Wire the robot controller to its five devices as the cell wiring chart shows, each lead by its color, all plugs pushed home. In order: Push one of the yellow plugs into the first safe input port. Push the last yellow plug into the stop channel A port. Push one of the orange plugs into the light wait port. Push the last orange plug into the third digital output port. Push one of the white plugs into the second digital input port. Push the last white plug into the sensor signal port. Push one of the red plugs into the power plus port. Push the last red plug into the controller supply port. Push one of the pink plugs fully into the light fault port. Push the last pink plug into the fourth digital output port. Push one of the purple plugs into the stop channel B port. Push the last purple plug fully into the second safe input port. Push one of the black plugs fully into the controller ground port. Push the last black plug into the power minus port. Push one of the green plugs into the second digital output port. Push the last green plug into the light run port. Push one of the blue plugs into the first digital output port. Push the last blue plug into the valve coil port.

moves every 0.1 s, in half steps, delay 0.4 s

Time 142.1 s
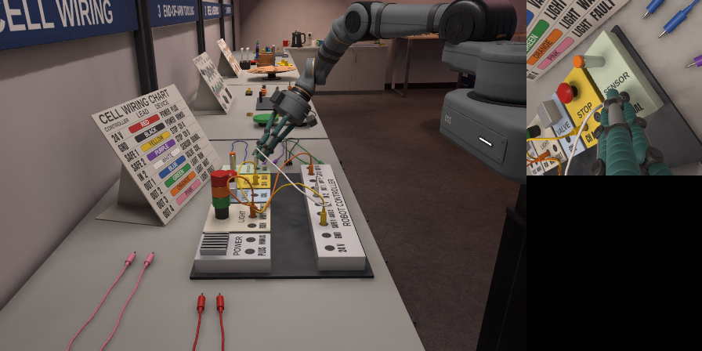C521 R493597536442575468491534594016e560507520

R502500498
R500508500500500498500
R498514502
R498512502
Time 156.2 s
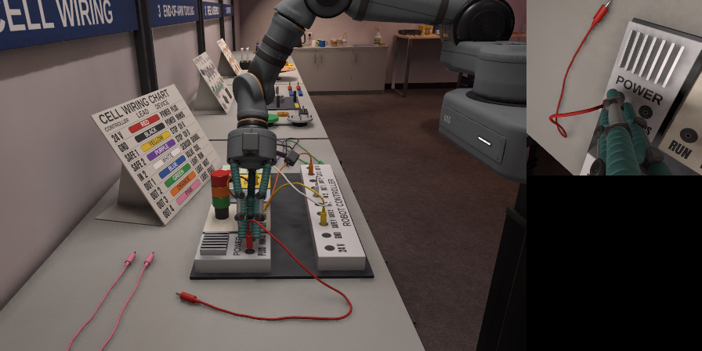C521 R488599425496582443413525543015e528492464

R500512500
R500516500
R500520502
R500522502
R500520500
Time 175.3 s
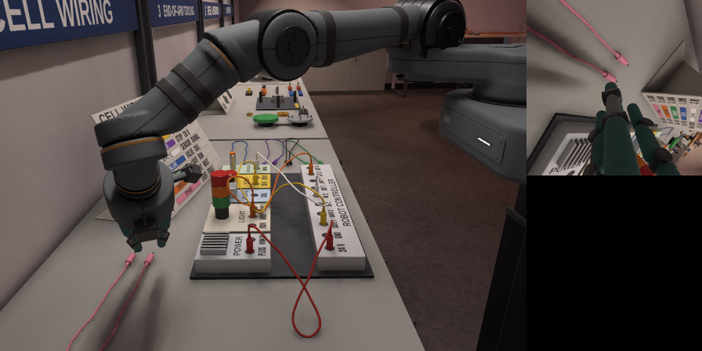C521 R442598416482579558405471510034e502510399

hold
hold
R497504504502500500500
R496508512506502501500
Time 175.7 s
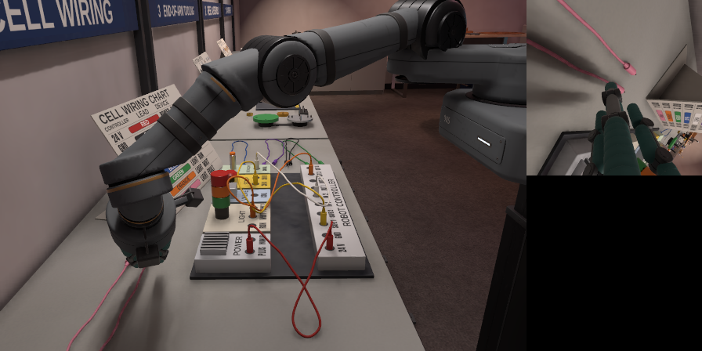C521 R441604415479576561406468509034e501519396

R493514521510502504500
R489516529512504504500
R488520535514506504500
R488520535515506505500
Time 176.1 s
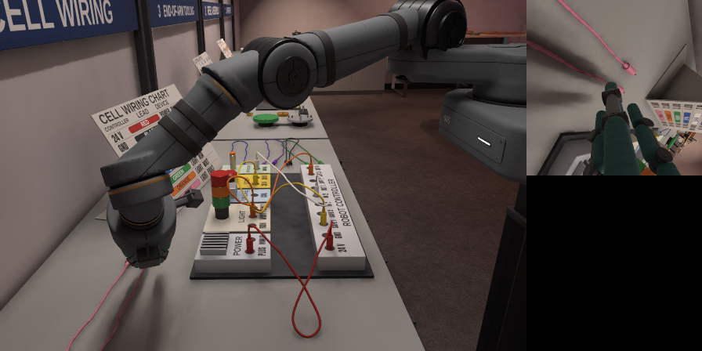C521 R441605416479576562406467508034e501519396

R489518529514504504500
R493514519510502504500
R498514510506500503500
R500514502
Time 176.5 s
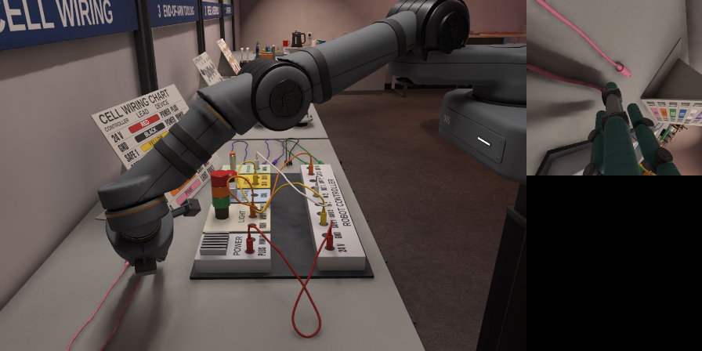C521 R439609423480569569407464509034e500526394

R498510500
R498508500
hold
R498508500498500500490
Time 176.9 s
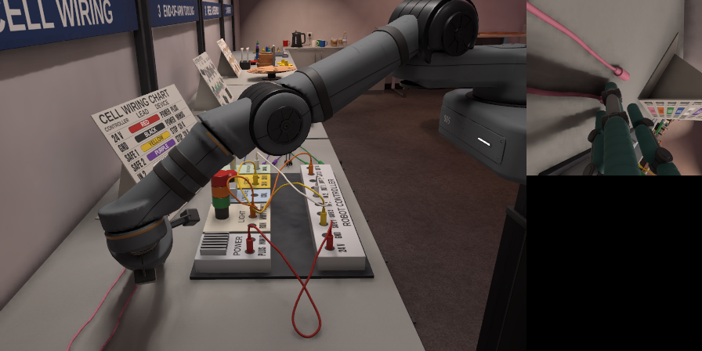C521 R438612427480564574408462508034e500534392

R498510500498500500490
R498510500500500500490
R496508499500500500490
R496506501500500502490
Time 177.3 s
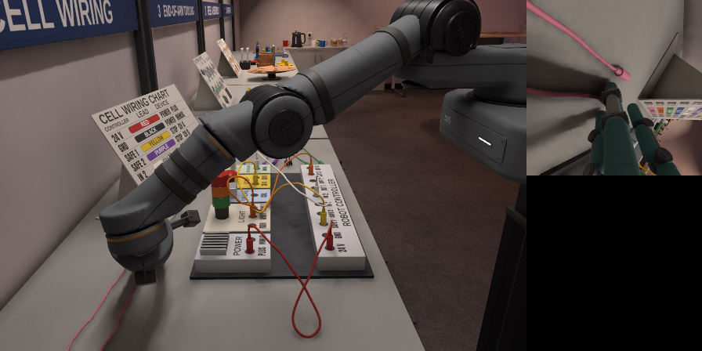C521 R438612427480564574408462508034e500536392

hold
hold
hold
R500502502500500498491
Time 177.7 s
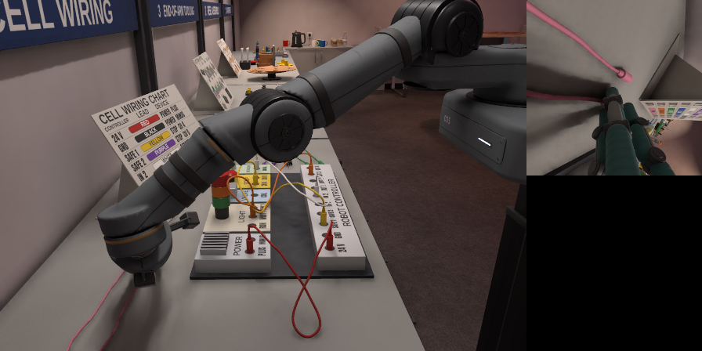C521 R438612426480564574408462508020e500537391

R500502502498500500491
R500502500498500500492
hold
hold
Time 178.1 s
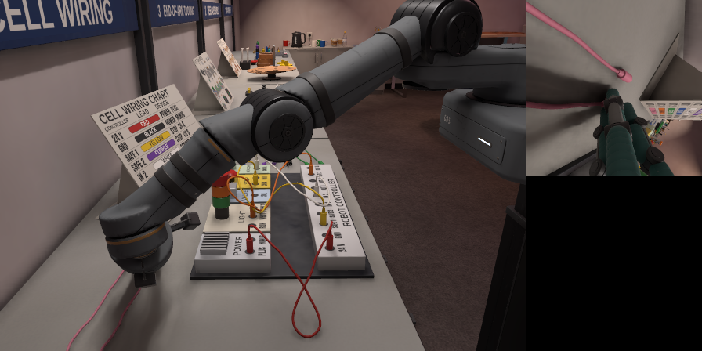C521 R438613427480564574408461508017e500537391

hold
R500490500498500498500
R500476502497500495500
R501456504489504490500
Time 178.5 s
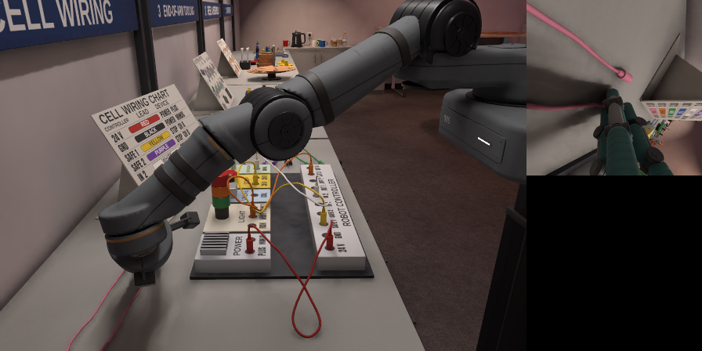C521 R438613427480564574408462509016e500536392

R505438507482508487500e482426538
R506428511476510486500e482412548
R508426513470512485500e485406554
R510426514466512486500
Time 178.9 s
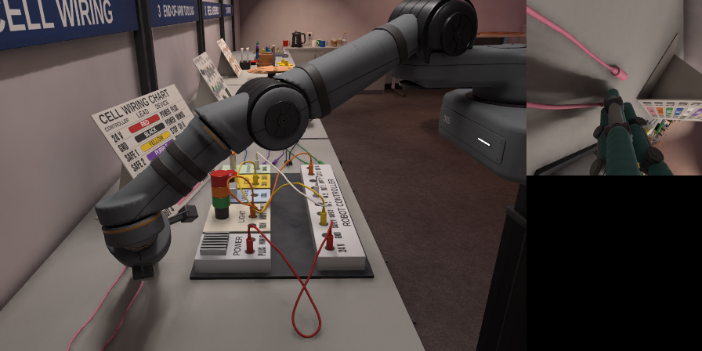C521 R438609427482566573407464509016e499533393

R512430516465510488500
R515432519463506490500
R519434521463506490500
R522438526463504492500
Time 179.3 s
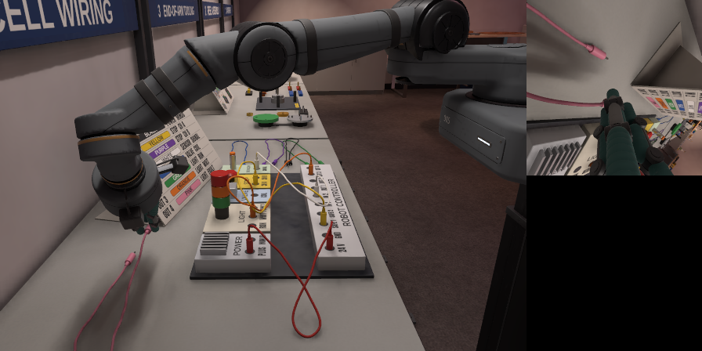C521 R439594429493581559405476522016e495514402

R526444528463504492500
R535454536463504492500
R542468541463504492500
R552484545461504490500e529476594
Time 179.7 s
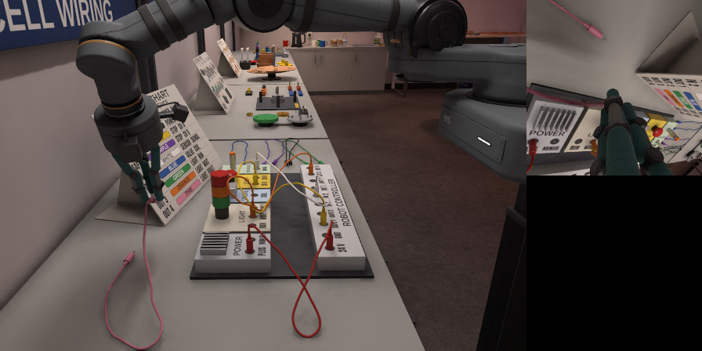C521 R442579433501594535405490530016e496495418

R557496546461504490500e529488594
R559502548463504492500
R559502548462506494500
R559504546462508498500
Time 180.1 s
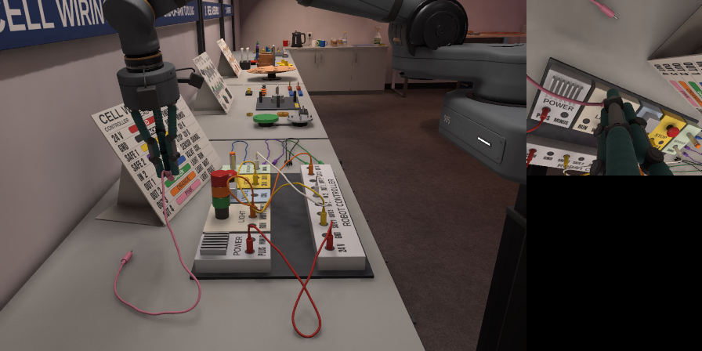C521 R450570441507599508406504533016e501483436

R557504548464508500500
R557504548463510502500
R557506546465512504500
R557512546466514509500
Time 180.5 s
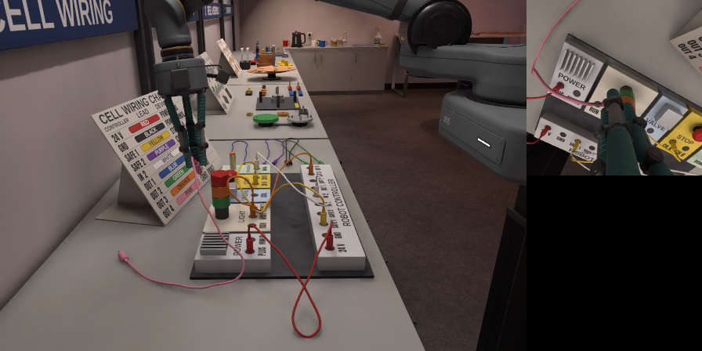C521 R463570451512597480408518534016e509480456

R559524548468514511500
R561550550472512512500
R554568541476512512500
R538572530486510510500
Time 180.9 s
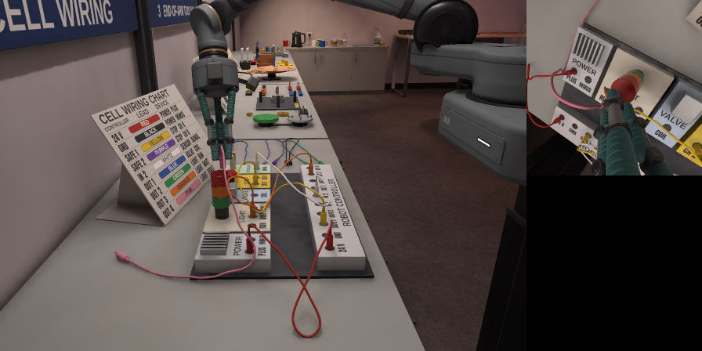C521 R475571461505588454409524535016e519479475

R525568518495506507500e523546530
R515552508
R507534505502500502500
R501518504
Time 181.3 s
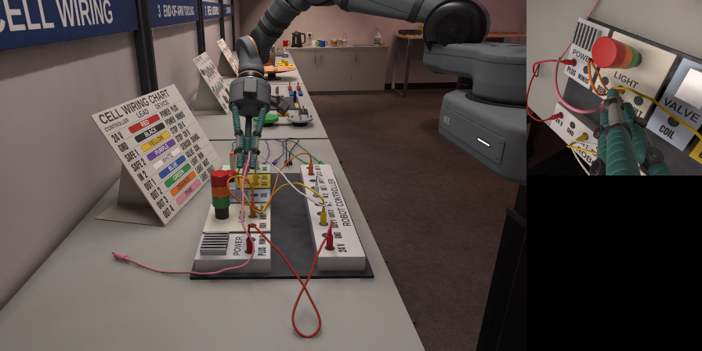C521 R487582471492577437411523539016e530486492

hold
hold
hold
R500502500499500496500
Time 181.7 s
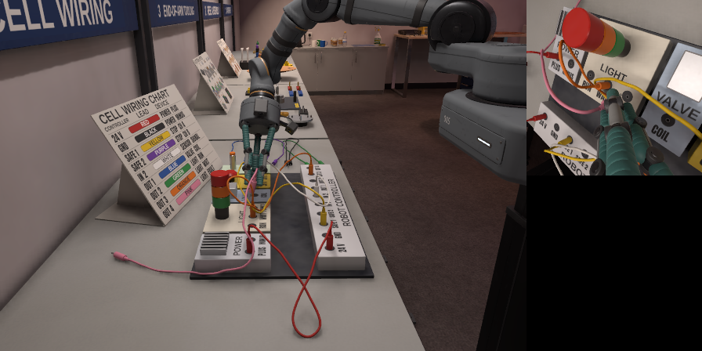C521 R490592473489576436411521540016e533495497

R500506500497500491500
R498510498494500487500
R498512498493502483500
R498514500493500483500
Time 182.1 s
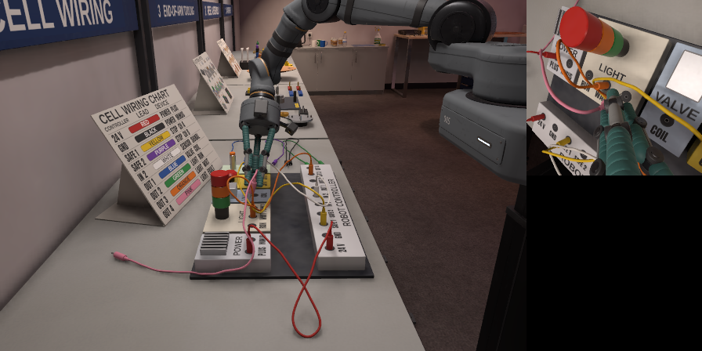C521 R490592473490576436411521540016e533495497

R498512500493500483500
R498510498494500485500
R500510498496500489500
R500510500
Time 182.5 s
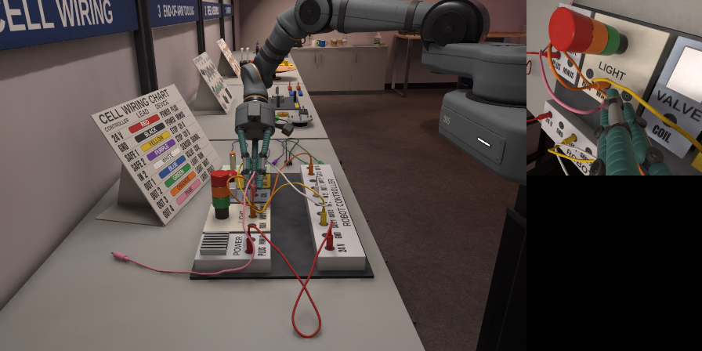C521 R489595473498574433414533539016e529501497

R500510500
R500510500
R500510500
R500510500
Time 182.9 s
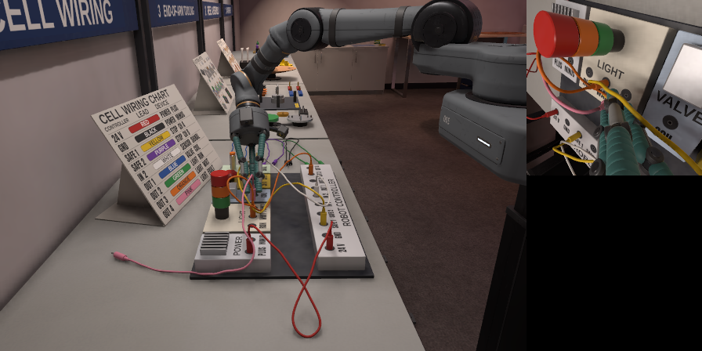C521 R489597473505571430418543537016e525510497

R500512500
hold
hold
R500502500
